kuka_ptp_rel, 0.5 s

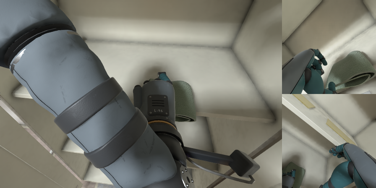R joints 169 16 -88 76 107 -109 62, 291 -36 1314, 32 -8 -94, 94 -6 33, 96, tips 15 -12 123, 21 106 124, 4 106 125, -13 107 122, -28 104 102. L joints 136 2 -107 139 63 -104 141, 375 -2 999, 61 6 -79, -79 -8 -61, 29, tips 16 -16 107, 16 -78 108, 6 -43 74, -10 -40 65, -22 -40 59. Torso joints 620. Camera 134 10 1264, 70 9 -71, 13 -99 0

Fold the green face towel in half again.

L: PTP_REL {A1 -1.13, A2 -0.74, A3 -1.33, A4 0.13, A5 -1.28, A6 -0.33, A7 1.20}
L: GRIP(29.7)
L: SET_ring({ring_x 0.0, ring_y 0.1, ring_z 1.1})
L: SET_little({little_x 0.8, little_y 1.0, little_z 0.8})
